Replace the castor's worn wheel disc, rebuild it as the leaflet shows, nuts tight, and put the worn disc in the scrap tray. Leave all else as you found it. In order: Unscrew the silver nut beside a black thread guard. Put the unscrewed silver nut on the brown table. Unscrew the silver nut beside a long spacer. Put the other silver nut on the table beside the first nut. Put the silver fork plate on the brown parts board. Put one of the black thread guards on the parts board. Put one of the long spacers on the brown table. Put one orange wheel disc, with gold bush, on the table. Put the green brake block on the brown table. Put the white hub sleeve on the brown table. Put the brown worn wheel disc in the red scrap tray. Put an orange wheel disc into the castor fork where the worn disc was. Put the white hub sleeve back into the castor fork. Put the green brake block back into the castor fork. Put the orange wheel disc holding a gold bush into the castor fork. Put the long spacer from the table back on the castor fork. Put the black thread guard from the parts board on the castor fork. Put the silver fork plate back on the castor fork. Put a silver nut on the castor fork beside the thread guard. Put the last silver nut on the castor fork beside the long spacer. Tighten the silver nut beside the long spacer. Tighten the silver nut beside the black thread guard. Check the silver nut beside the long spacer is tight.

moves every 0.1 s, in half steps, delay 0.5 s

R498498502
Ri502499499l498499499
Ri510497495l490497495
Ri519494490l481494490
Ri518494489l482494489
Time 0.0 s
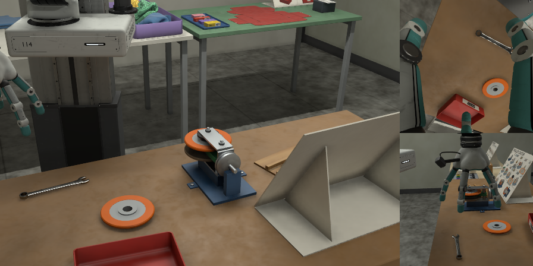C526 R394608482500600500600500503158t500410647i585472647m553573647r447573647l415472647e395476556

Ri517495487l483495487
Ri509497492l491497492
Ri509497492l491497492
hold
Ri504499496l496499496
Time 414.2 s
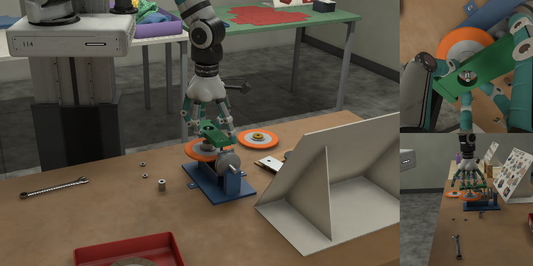C526 R506636531500600501409500459040t500471646i589469645m517522645r484522645l412471645e451494562

R498500500502500500500
R500504502
R500506502
R500506502
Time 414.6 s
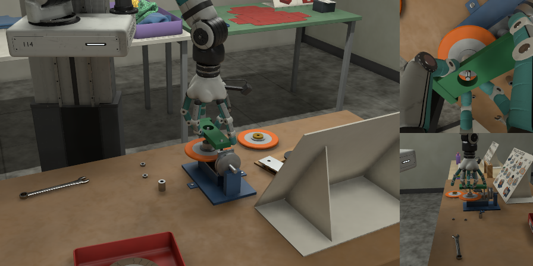C526 R506636530498600505409500459040t500470646i589469645m517522645r484522645l412471645e451494561

R497504504
R497504504
R498504502m504478491r500481491
R498506502
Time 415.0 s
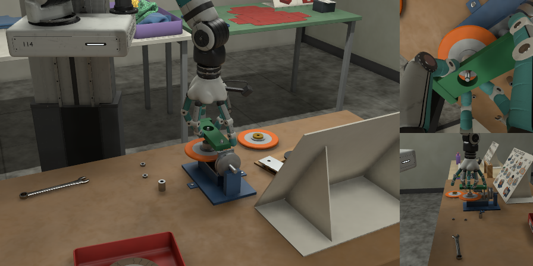C526 R506637530497600506409500459040t500471646i589469645m517522645r484522645l412471645e452495560

R498506502
hold
R498500502
hold
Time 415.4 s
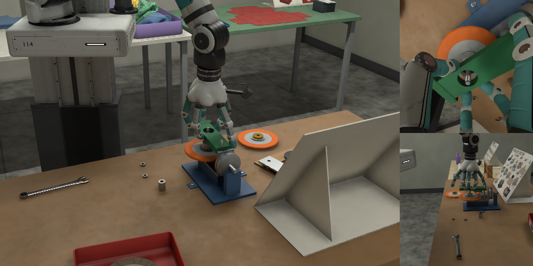C526 R506638530497600506409500459040t500470646i589469645m517522645r484522645l412471645e452496560

hold
hold
R496498501
R496500501498500500500
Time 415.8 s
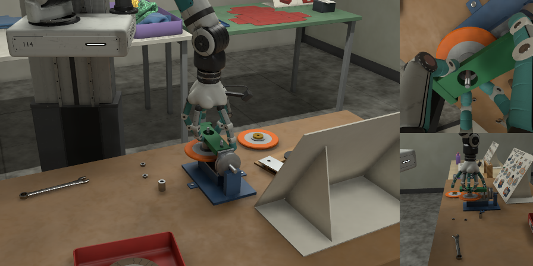C526 R506639530497600506409500459040t500470646i589469645m517522645r484522644l412471645e453497560

R496504501498498498500t500526485m505478492r499481493
R495504503498498498500
R496502501496498499500
R498502502
R498502502
R498502502498500498500
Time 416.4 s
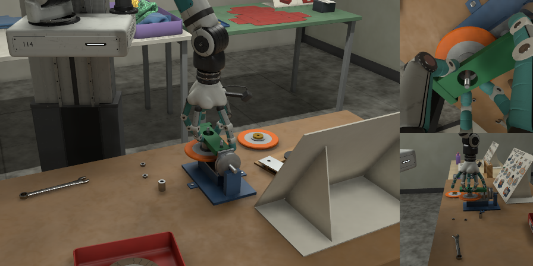C526 R506640530498600505409500458040t500470646i589469645m517522645r484522644l412471645e453497560

R498502502
hold
R498500502
hold
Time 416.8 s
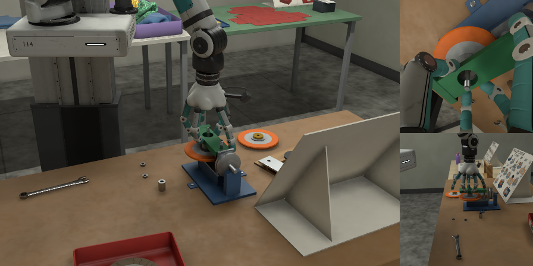C526 R506641530498600504410500457040t500470646i589469645m517522645r484522645l412471645e453497560

hold
hold
R498498502
R498500502
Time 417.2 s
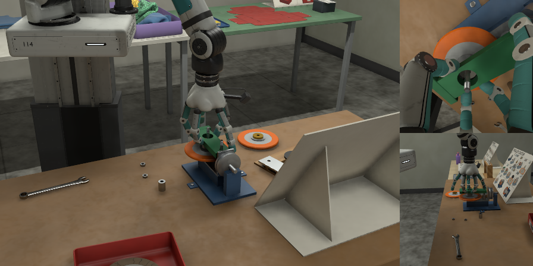C526 R506642530499600503410500457040t500470646i589469645m517522645r484522645l412471645e453497560

hold
R500502500
R500502500
R498504500
R498502500
R498504502
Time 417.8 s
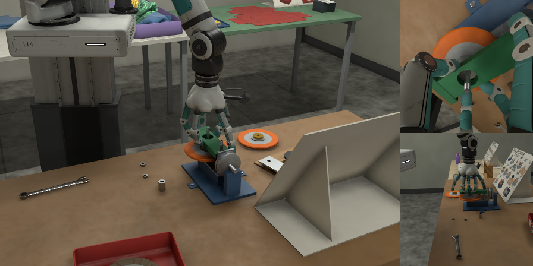C526 R506642530499600503410500457040t500470646i589469645m517522645r484522645l412471645e454498560

R498506502
R498506502
R498506502498500500500
R496504501
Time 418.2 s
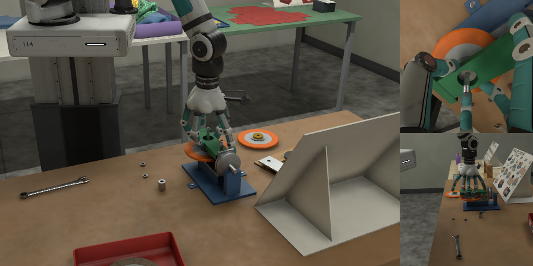C526 R506644530499600503410500457040t500470646i589469645m517522645r484522645l412471645e454499559

R496504501
R498504502498500498500
R498504502
hold
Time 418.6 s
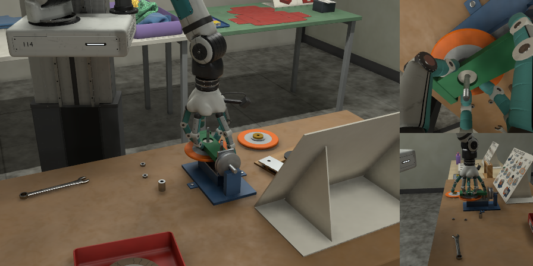C526 R506645530499600502410500457040t500470646i589469645m517522645r484522645l412471645e455500559

R498502500
R498498502
hold
hold
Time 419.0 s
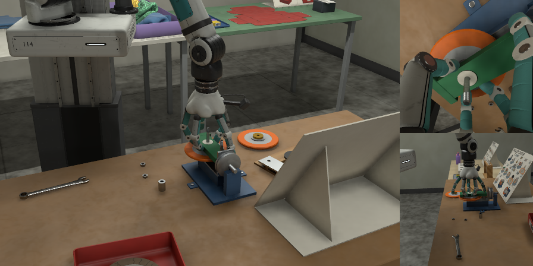C526 R506646530500600501410500457040t500470646i589469645m517522645r484522645l412471645e455500559

hold
hold
hold
Rt500514494i500501500m501489497r502492497
R498498500t500501500i500500501m500499500r500499500
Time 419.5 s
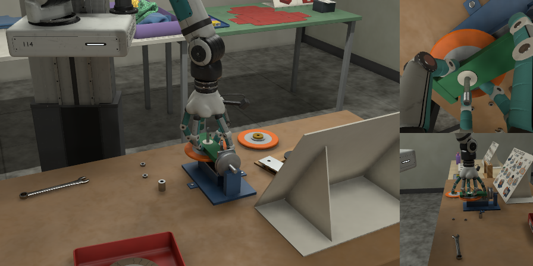C526 R506646530500600501410500457042t500469646i590468645m517523646r484523645l412471645e455500559

Rt500499500i500501500m501500500r499500500
Ri500501500m501500500r499500500
Rt500500499i501500499m502500500r499500500
Rt500500499m502501500r498501500l498500499
Rt500496500i503500499m505504500r496504500l497499499
Rt500491500i510499494m507509500r493508500l487496493
Ri518498489m505507501r495507501l484495491
Rt500497500i515498491l485495490
Rt500500501r499502501l489497492
Ri511497491m500501500l496499496
R500496498498500500500i514496488l496499497
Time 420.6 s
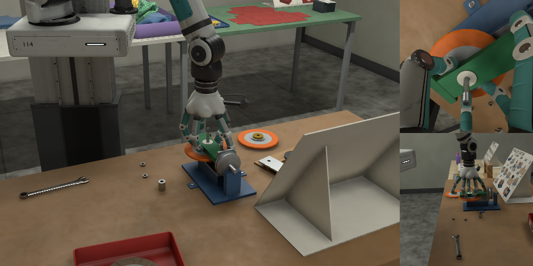C526 R506646530500600501410500457054t500463646i593467643m521528646r480527645l407470643e455500559

R500496498496498497500i516496486l496499497
R502496498496496497500i516496485l493498494
R503496496496494497500i517496484l496499496
R503496496498494498500i515497485r500501500l498499498
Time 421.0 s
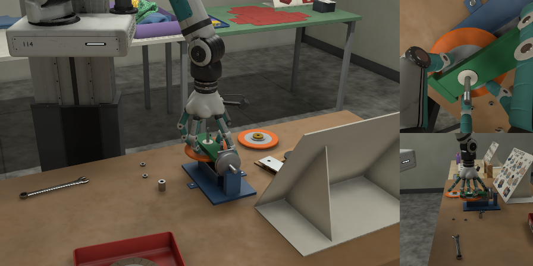C526 R505647530499600502410500457063t500460647i601466639m524532647r477532646l392465634e455500559

R496498501500496500500i504499496l498499498
R495496503500496500500i499500501
Ri497500502l499499499
R498498502500498500500i499500501
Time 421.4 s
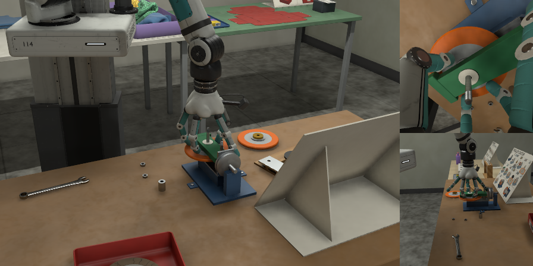C526 R506646530500600500411500454063t500460647i612463630m524532647r477532646l388464630e455500559

hold
hold
Ri501500499
hold
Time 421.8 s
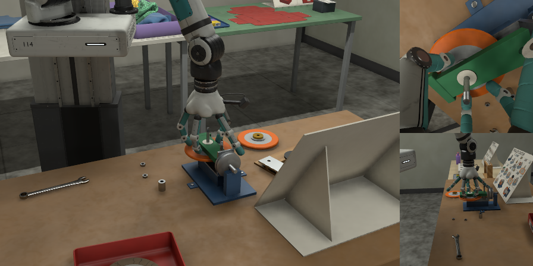C526 R505646530500600500412500452064t500460647i613463629m524532647r477532646l387463629e455499559

R498496502
R500492502
R499482504
R500472502
R498460502
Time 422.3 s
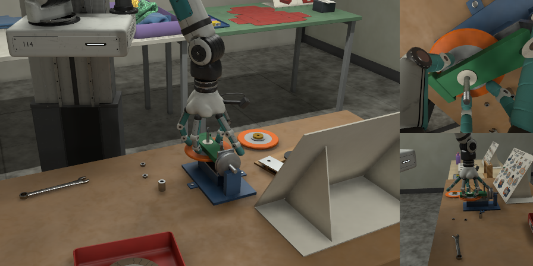C526 R505646530500600500413500451064t500460647i613464629m524532647r477532646l387463629e455500559

R500448502
R503438505t500497500m502503500r498502500
R507432507t500493500m504505500r496505500
R519440521t500491500m505508500r494508500
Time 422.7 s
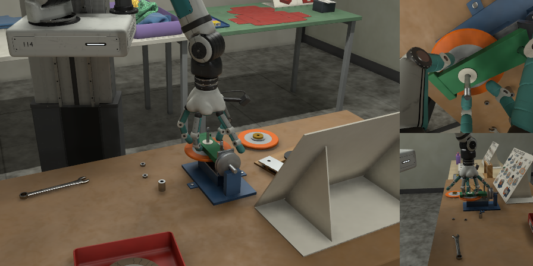C526 R506643530500600500413500451064t500460647i613464629m524532647r477532646l387463629e454498560

R539462542500498500500t500490500m506509500r493509500
R553482556500496500500t500489500m506509500r493509500
R556494560500494500500t500489500m507509500r493509500
R556500562500490500500t500489500m507509500r493509500
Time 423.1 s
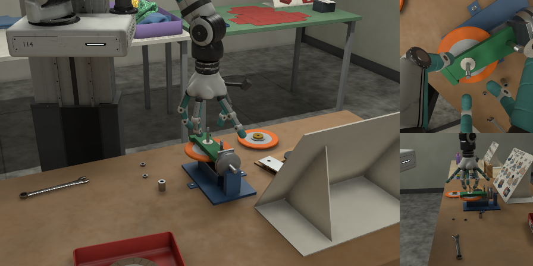C526 R507631531500600500413500451070t500457647i613464629m526535647r475534647l387463629e448491564

R556502562500486500500t500489500m507510500r493510500
R556502562500482498500t500489500m507510500r493510500
R556498562500480498500t500489500m507509500r493509500
R554500562500478500500t500489500m507509500r494509500
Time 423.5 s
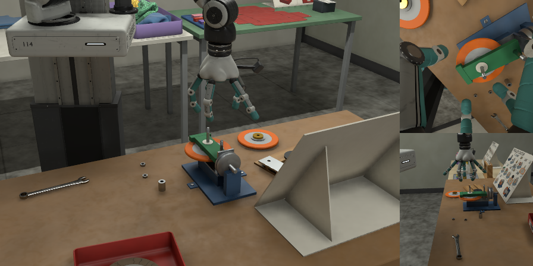C526 R517626541500600500414500449096t500443647i613464629m533545647r467545647l387463629e451490570

R554500560500476500500t500491500m506508500r495508500
R554506558502476498500m503505499
R556510558502476498500
R546528547500476498500
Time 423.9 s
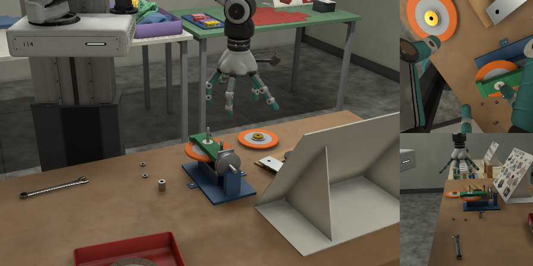C526 R530626555500600500421500439125t500429647i613464629m542557647r458557647l387463629e457494576

R528554528500476500500
R513572510500480500500
R506576503500482498500
R500570502500484498500
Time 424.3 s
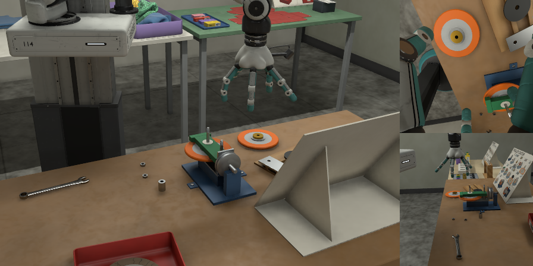C526 R542628567500600500433500426143t500420647i613464629m547564647r454565647l387463629e464500582

R496562501500488498500
R498550502500492498500
R498540502
R496530501
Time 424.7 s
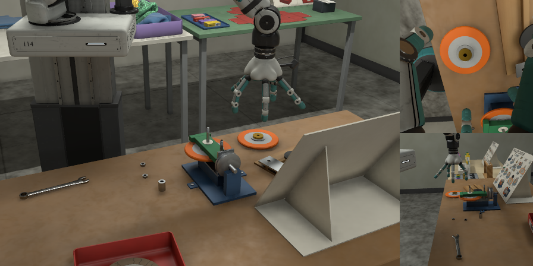C526 R547642571499600500446499416144t500420647i613464629m547565646r454565647l387463629e471510583

R496520499
R498510500
R498502500
hold
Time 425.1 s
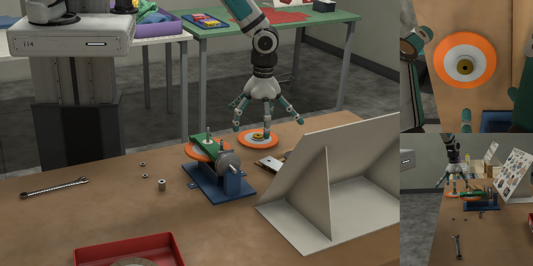C526 R547654572500600500452500413144t500420647i613464629m547565646r454565647l387463629e475518582

hold
R496500499
R496502499t500501499m500499500r500499499
R496506501
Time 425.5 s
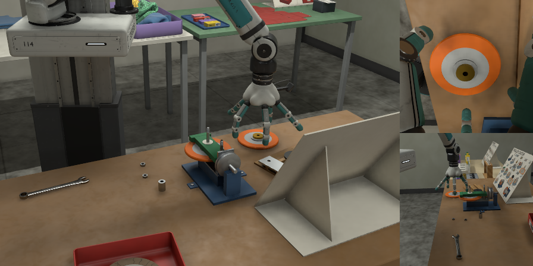C526 R546657572500600500451500413144t500420647i613464629m547565646r454565647l387463629e476520582

R496512501t500501500
R495516503
R496518501
R498516502
R498514500t500501500m499499501
R498510500
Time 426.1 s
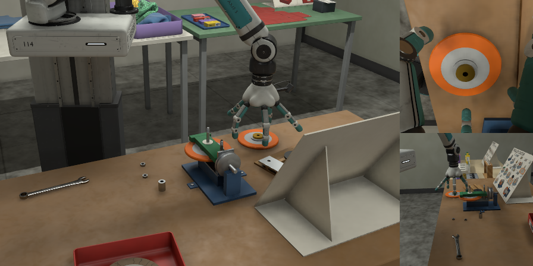C526 R546658572500600500451500413142t500421646i613464629m547564646r454564646l387463629e477521582

Rm499499500
R498500500
hold
hold
